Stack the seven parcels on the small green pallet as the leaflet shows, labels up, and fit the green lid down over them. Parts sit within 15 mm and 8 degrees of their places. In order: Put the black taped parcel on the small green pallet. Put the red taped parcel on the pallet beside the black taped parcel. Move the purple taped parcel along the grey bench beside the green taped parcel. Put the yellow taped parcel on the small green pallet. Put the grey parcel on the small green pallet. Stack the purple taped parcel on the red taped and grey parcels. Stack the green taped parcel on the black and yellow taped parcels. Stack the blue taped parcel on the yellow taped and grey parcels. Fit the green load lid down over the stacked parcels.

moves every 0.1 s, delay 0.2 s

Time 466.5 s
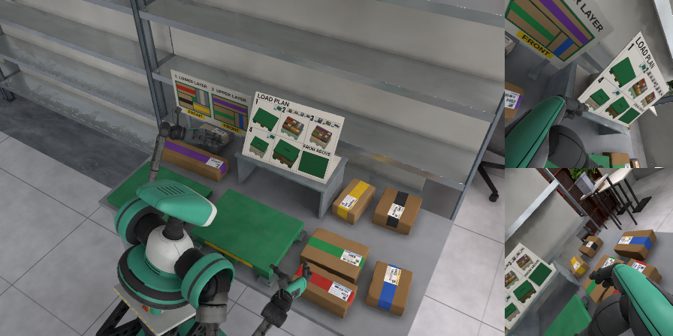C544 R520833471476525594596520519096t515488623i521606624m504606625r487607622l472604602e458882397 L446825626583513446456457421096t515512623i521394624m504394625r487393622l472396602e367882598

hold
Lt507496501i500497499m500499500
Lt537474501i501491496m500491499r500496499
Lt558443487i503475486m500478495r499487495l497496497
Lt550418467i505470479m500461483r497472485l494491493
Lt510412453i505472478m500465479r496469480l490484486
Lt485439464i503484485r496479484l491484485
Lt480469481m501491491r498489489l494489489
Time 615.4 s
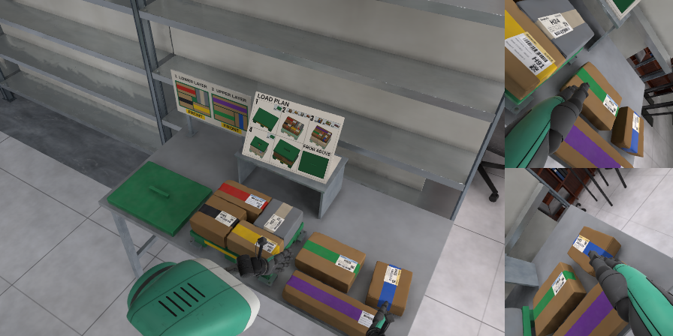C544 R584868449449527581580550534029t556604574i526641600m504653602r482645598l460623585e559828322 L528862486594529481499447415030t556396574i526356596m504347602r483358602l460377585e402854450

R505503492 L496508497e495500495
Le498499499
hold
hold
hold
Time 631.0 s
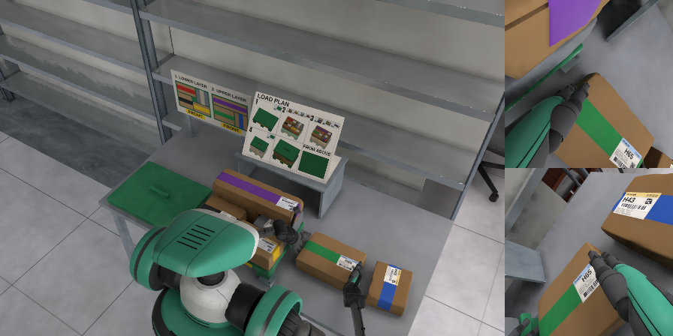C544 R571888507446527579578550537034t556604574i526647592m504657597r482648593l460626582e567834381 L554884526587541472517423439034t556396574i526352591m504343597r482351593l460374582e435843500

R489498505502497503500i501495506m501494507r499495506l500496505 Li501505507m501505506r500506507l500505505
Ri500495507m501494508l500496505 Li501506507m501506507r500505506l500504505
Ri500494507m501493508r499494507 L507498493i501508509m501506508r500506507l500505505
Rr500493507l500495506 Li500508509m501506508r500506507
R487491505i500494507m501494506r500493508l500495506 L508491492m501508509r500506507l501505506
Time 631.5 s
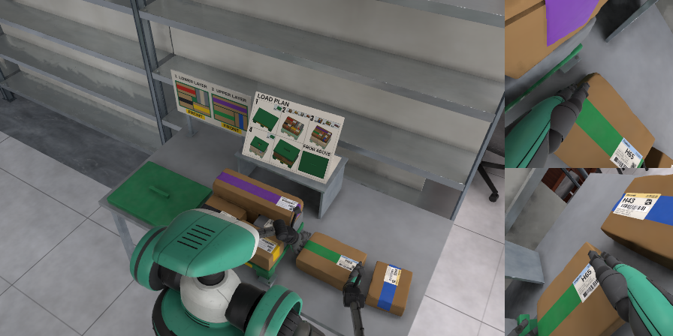C544 R572888507446528580579550536033t556604574i527647593m504656599r482647594l460625583e566835381 L554885527586542472517423438033t556396574i527353593m504343598r482353594l460375583e435843500

R486482505i500493507m501493508r500493508l500495506 L508482492m501508509r500507508
R486468505503496503500i501492508m501492508 L508467492i501508509r500507508
R485457505i501491509m501492509r500493508l501495506 L507457492i501509509r500507508l501505505
R485447506i501492508l501495505 L508447492i501509510e503488510
R484442507i501492508r500493507 L508441492r500507508l501505505e505486512
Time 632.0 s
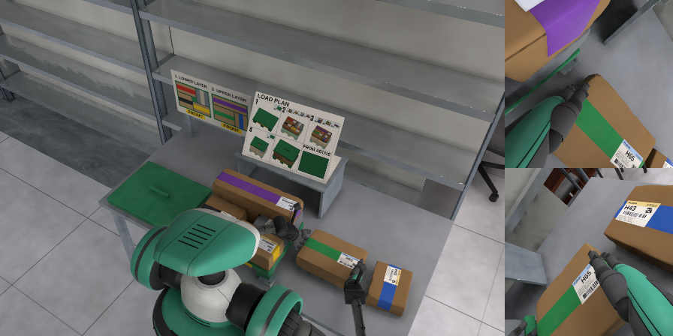C544 R572879506447528580579550535031t556604574i526644595m504654601r482646597l459623585e567832377 L554875527586542472518423438031t556396574i527355595m504345600r482354596l460377585e435842502

R484439507i501492508m501492508e515475497 L508437492e506485512
R483439507l501496504e514476498 L507438492i500509510m501507507l501505506e508485511
R481438508504496504500e511479501 L506437493497504495500
R478438509i501492509 L503437494m501507507r500506507
R475439511504496504500 L500438496497505494500i501509509m501508508
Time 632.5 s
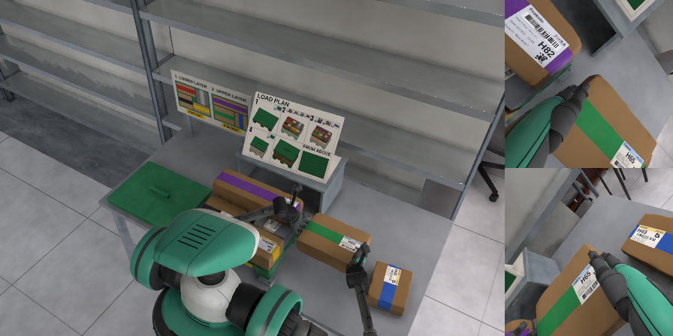C544 R571851507448529580580550534030t556604574i527644596m504654601r482645597l460623585e573821374 L553847528586543473519424438031t556396574i527355596m504346601r482354597l460377585e436833509

R471441512504496504500m502492509r501493508 L496440498497505494500r501506506
R464446516504497505500 L490444502497506494500r501507507
R456452520504498505500l501495505 L483449506497507494500i500510510
R447463525504499504500r500492508e499521542 L474461511496509494500r501508507e482490512
R439475529504500504500i500491510m501491510l501495506e495526551 L467473515496510494500
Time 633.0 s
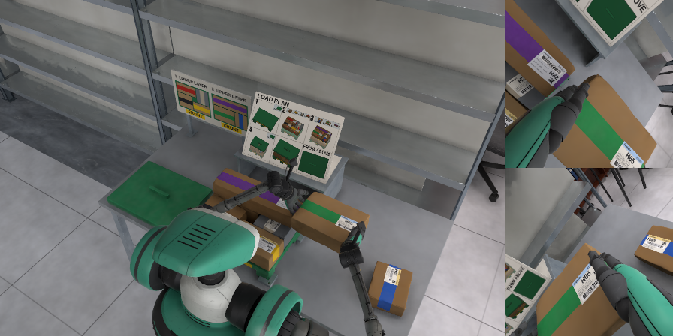C544 R562824510452529583582550530031t556604574i527645595m505654601r483646596l460623584e576820381 L545820532585543469516424438030t556396574i527356596m505346601r482354597l460377585e436823515

R433487532503500504500i500490510e489529557 L463486518496510495500i500511510m500508509r500508508l500506506
R432495533504500504500r500491509e482530559 L462495519497511495500r500507507
R432502532504501504500m501490510e476528557 L462501518496511494500
R433507531504501504500i500490511l501494506e471525554 L462506516496511494500i500511511r501507508
R437508530505500504500e470520548 L466508514496510494500i500510511
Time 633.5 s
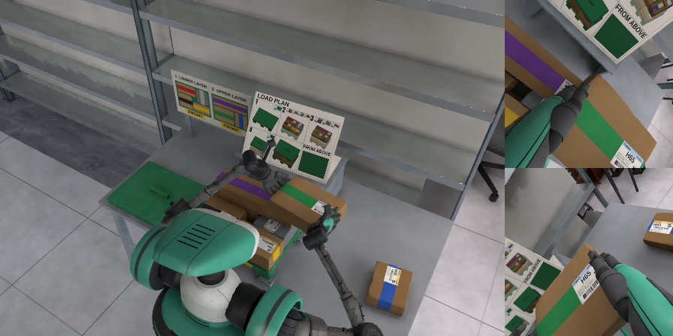C544 R537819521462529588585549520031t556604574i527644596m505654601r482645597l460624584e569831408 L522814545581543460509423436030t556396574i527356595m504346601r482355596l460377585e419821520

R442508527505499504500i500489511m501491509l501494506e467521539 L471509511496510495500l501506506
R452507523505498504500i500490510r500491509e465522529 L480508506495509495500i501512512r501509509
R462504518l500494507e470517519 L489504500
R474502513504495504500i500489511 L498503494495506495500i501513513m501510510
Lr501509510
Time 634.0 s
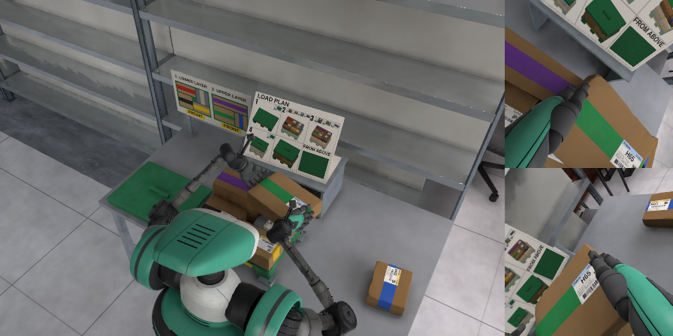C544 R517823530470529591586549513031t556604574i527645596m504654601r482645597l460623584e554840426 L504819555577543453504424435031t556396574i527355595m504345601r482355596l460377585e407822519

Ri500488512m501490510
Rl501493507 Lm501510510l502506506
Rr501491510 Li500513513
Ri500487512 Lr501508509 B499502503
Lr501508508l501506506 B495508514
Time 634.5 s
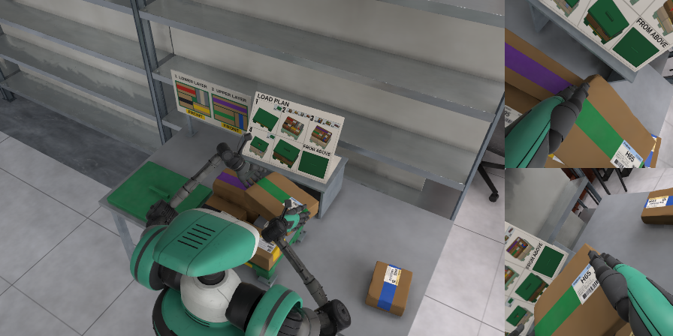C544 R516823530471530591586549512031t556604574i527644596m504654602r482645597l460623585e552841427 L503819555576544452503424435030t556396574i527356596m505346601r482355597l460378585e406822519

Rr501492508l501494506 Lm500510510 B488517531
R483496508r501491509 B481526548
Ri500487512 Lr501509508 B476532560
Ri500487513r501492508 Lm500511511r501509509l501506507 B475534564
B476532560
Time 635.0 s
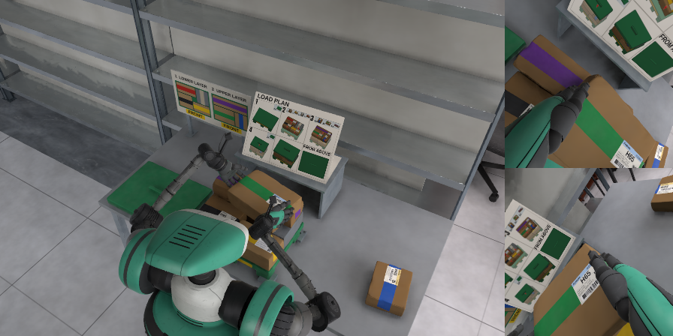C544 R491824536460530587584550522030t556604574i527644596m504653602r482645598l460623585e539841437 L474819559581544462511424436030t556396574i527356596m504346601r482355597l460378585e382822510

Li500513512r501509509l501505506 B481527550
B487518534
Li500514512l501506506 B494508516
Ri500486513
hold
